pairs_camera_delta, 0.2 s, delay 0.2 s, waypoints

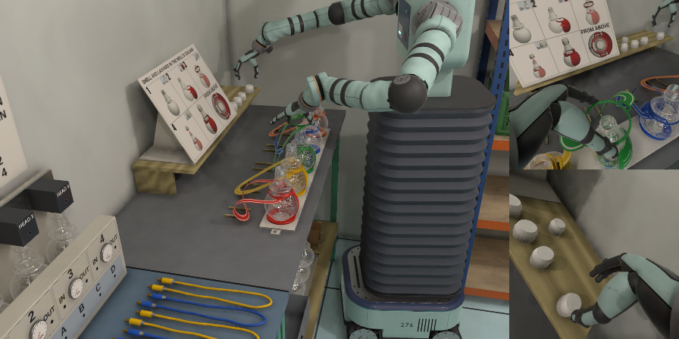R -31 -387 2078, 4 88 47, -100 3 4, 56, tips 13 5 104, 20 74 105, 5 74 105. L 143 -150 1579, 29 50 82, 94 -2 -33, 81, tips 10 -1 106, 23 -79 107, 4 -129 85. Base. Camera 1596, -5 -88 -47

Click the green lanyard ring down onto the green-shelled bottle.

R: position x=+0 y=+0 z=+0 rotation rx=+0.1 ry=+0.0 rz=-0.7 grip=+1 thumb thumb_x=+0 thumb_y=+1 thumb_z=+0 index index_x=+0 index_y=+1 index_z=+0 middle middle_x=+0 middle_y=-1 middle_z=+0 | L: position x=+1 y=+29 z=+19 rotation rx=+0.1 ry=+0.1 rz=+0.0 grip=-4 thumb thumb_x=+1 thumb_y=-7 thumb_z=+1 index index_x=-1 index_y=+5 index_z=+1 | base forward=+0 left=-1 turn_left=+0.0
